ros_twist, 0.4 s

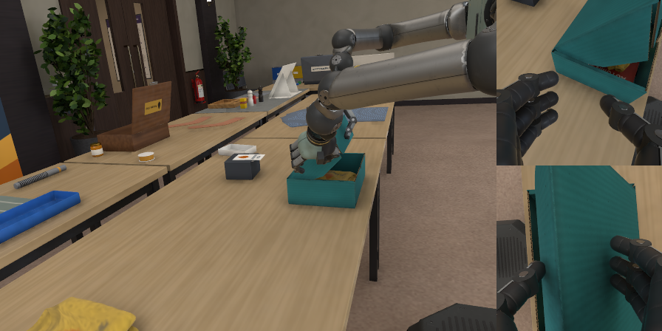R 509 -9 197, 6 43 -90, 100 -1 7, 67, tips 0 -45 145, 23 40 147, 0 40 147, -23 41 147. L 523 232 179, 30 -70 -65, -93 -38 -2, 43, tips 0 31 145, 23 -30 147, 0 -30 147, -23 -30 146. Base. Camera 297 1179 480, 38 -88 -30, -92 -37 -9

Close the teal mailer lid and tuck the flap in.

right_twist: {linear: {x: 0.001, y: 0.000, z: 0.000}, angular: {x: 0.00, y: 0.00, z: 0.00}}
right_gripper: {position: 0.052}
right_thumb: {thumb_x: 0.000, thumb_y: 0.000, thumb_z: 0.000}
right_index: {index_x: 0.000, index_y: 0.000, index_z: 0.000}
right_middle: {middle_x: 0.000, middle_y: 0.000, middle_z: 0.000}
right_ring: {ring_x: 0.000, ring_y: 0.000, ring_z: 0.000}
left_twist: {linear: {x: 0.034, y: -0.025, z: 0.023}, angular: {x: 0.37, y: 0.11, z: -0.48}}
left_gripper: {position: 0.043}
left_thumb: {thumb_x: 0.000, thumb_y: 0.000, thumb_z: 0.000}
left_index: {index_x: 0.000, index_y: 0.000, index_z: 0.000}
left_middle: {middle_x: 0.000, middle_y: 0.000, middle_z: 0.000}
left_ring: {ring_x: 0.000, ring_y: 0.000, ring_z: 0.000}
cmd_vel: {linear: {x: 0.000, y: 0.000}, angular: {z: 0.000}}
